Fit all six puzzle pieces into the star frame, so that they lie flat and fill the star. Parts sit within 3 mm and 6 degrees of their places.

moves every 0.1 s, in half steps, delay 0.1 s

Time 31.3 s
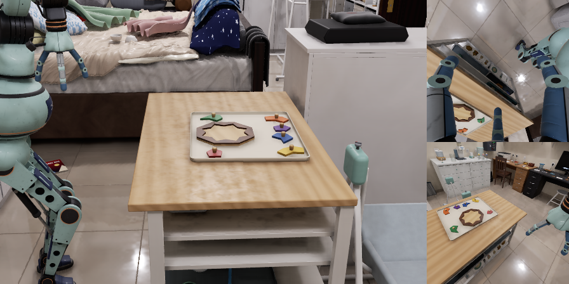C524 R385615624500600500472500596142t500418647i571541647m429541647e351503688

hold
B501499499
B503495497
B506491495
B509486492
B512481490
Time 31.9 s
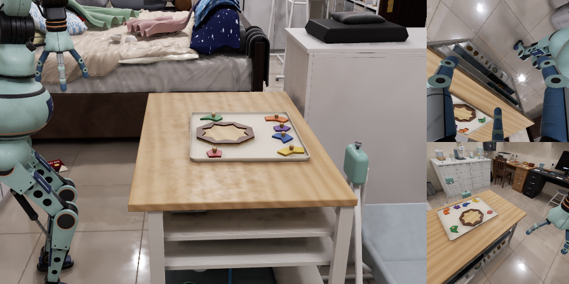C524 R387615622500600500473500596142t500418647i571541647m429541647e354503685

B514477487
B516474485
B518470483
B520467482
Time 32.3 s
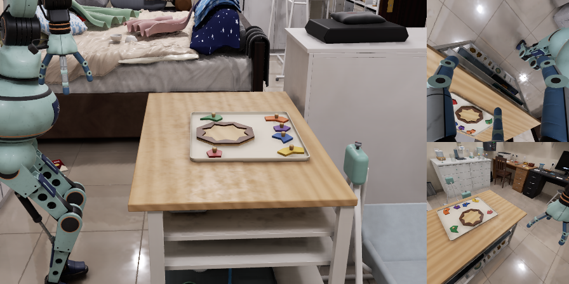C524 R392615611500600500477500597142t500418647i571541647m429541647e362503675

B522465481
B523464480
B523463479
B523462478
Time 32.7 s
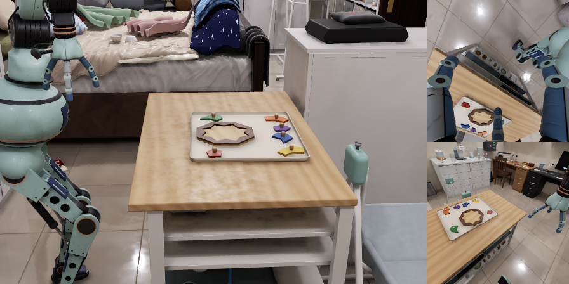C524 R399615595500600500483500598142t500418647i571541647m429541647e374503660

B523462479
B523463479
B522464480
B521466481
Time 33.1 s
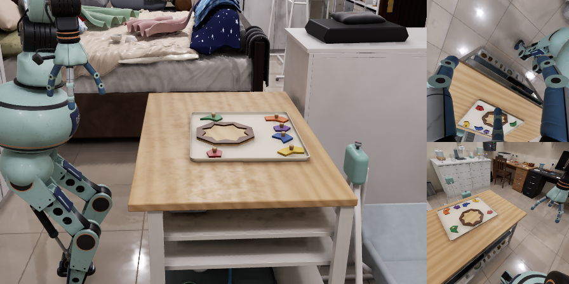C524 R406615578500600500489500599142t500418647i571541647m429541647e384503645

B519469482
B518472484
B516475486
B513478488
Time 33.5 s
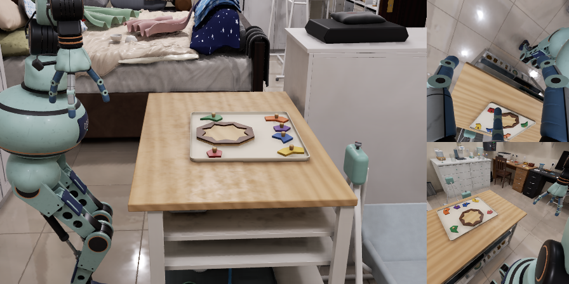C524 R410615564500600500494500600142t500418647i571541647m429541647e392503632

B511482490
B508488493
B505492495
hold
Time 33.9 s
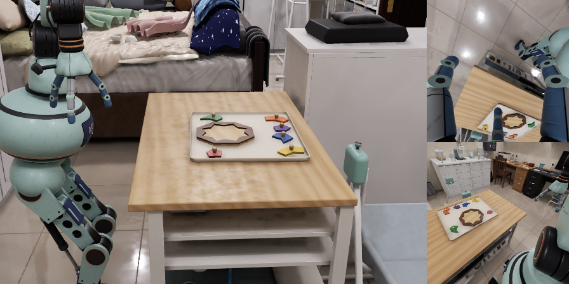C524 R412615556500600500497500600142t500418647i571541647m429541647e395503626

hold
hold
hold
hold
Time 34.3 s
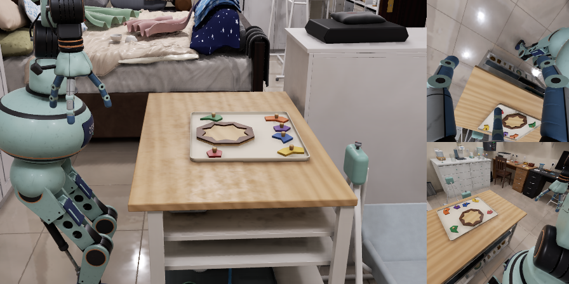C524 R412615556500600500497500600142t500418647i571541647m429541647e395503626

hold
hold
hold
hold
B502500500
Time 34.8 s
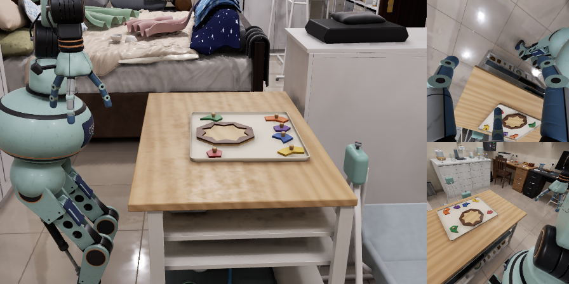C524 R412615556500600500497500600142t500418647i571541647m429541647e395503626

B505500500
B507500500
B508500500
B509500500
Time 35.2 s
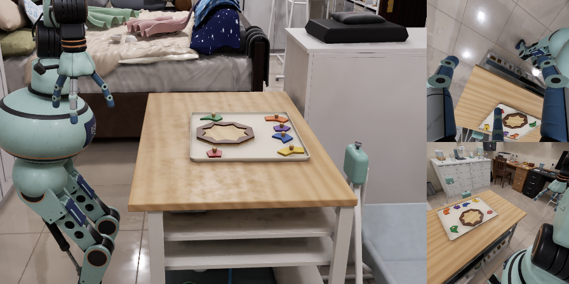C524 R415615556500600500497500600142t500418647i571541647m429541647e398503626

B510500500
B509500500
B507500500
B504500500
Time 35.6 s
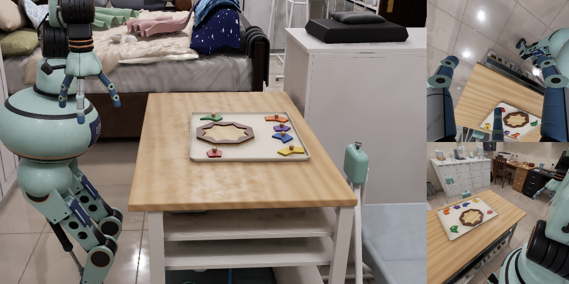C524 R419615556500600500497500600142t500418647i571541647m429541647e402503626

hold
hold
hold
hold
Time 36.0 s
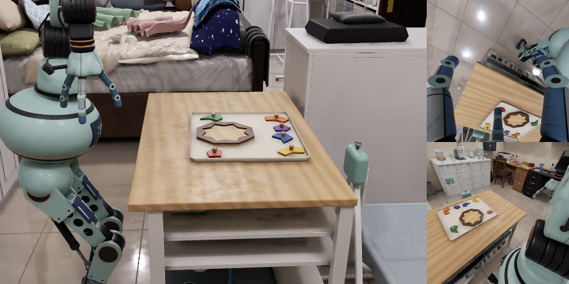C524 R419615556500600500497500600142t500418647i571541647m429541647e402503626

hold
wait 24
R505502505t500509500i492495500m508495500
R513504509t500512500i490494500m510494500
R520504514t500511500i490495500m510495500
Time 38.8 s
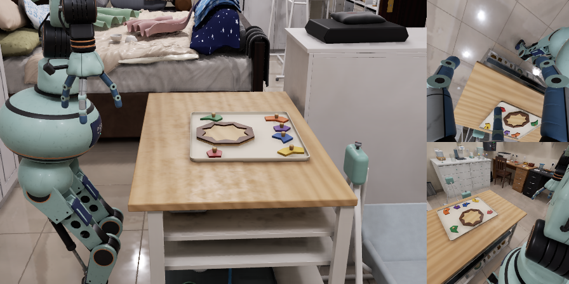C524 R420615557500600500497500600132t500426647i564537647m436537647e402503626

R525506518t500508499i491495499m509495499
R533510525t500506500i491495500m509495500
R542512528t500505500i491494500m509494500
R548514533t500506500i490494500m510494500
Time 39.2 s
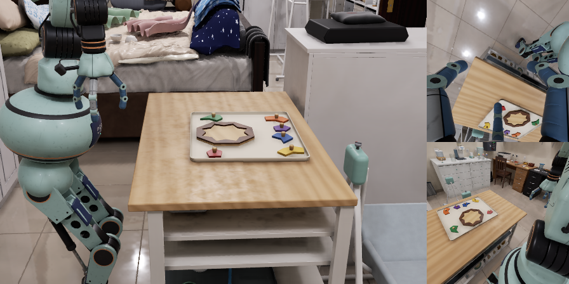C524 R427617562500600500497500600110t500435647i553531647m447531647e404503628

R553516536t500507500i490494500m510494500
R553516538t500508500i490495500m510495500
R554516540t500508500i490494500m510494500
R554516540t500508500i490494500m510494500
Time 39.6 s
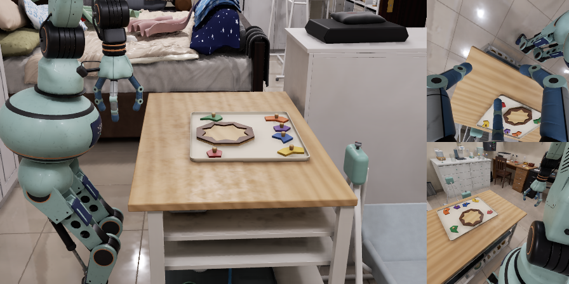C524 R439620570500600500497500600086t500444647i542524647m458524647e408504631

R555518540t500508500i490494500m510494500
R555518538t500509500i489494500m511494500
R553518538t500511500i489494500m511494500
R553518538t500512500i489494500m511494500
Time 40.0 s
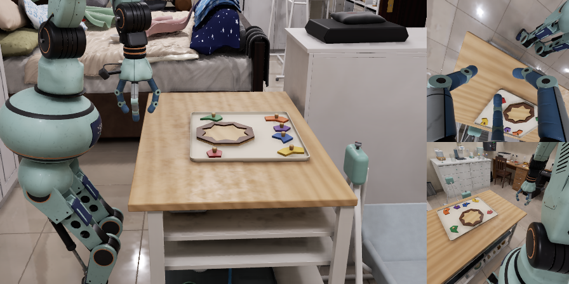C524 R451624578499600500497500600060t500455647i530517647m470517647e412505632

R553518538t500512500i495497500m505497500
R553520536t500512500i496497500m504497500
R551520537t500512500
R553520538t500505498i490494496m510494496
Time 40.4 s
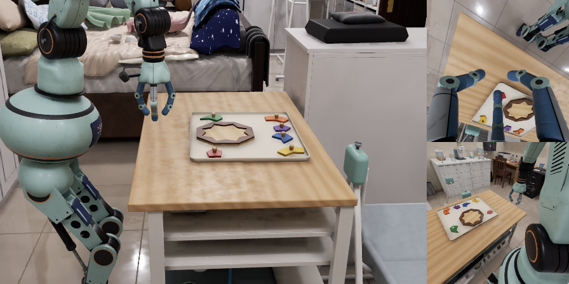C524 R462628586499600500497500600040t500470647i523513647m477513647e417507632

R553520538t500504500i499500500m501500500
R553522538t500502500
R553522538
R553524536
